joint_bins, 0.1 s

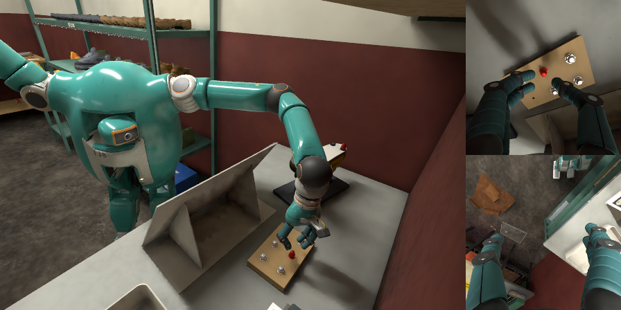R joints -5 147 35 84 -36 101 114, 365 -306 468, 0 0 -100, 0 100 0, 126, tips 0 -75 146, 12 74 147, -12 74 147. L joints 63 89 -67 78 -81 75 -72, 443 552 79, 0 0 -100, 25 -97 0, 26, tips 0 22 145, 12 -21 147, -12 -21 147. Torso joints 478. Base. Camera 850 334 600, -86 8 -51, 7 100 4

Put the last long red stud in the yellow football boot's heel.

128 128 128 128 128 128 128 255 128 128 128 128 128 128 128 128 128 127 127 128 128 128 127 128 52 128 128 128 128 128 128 128 128 128 128 128 128 128
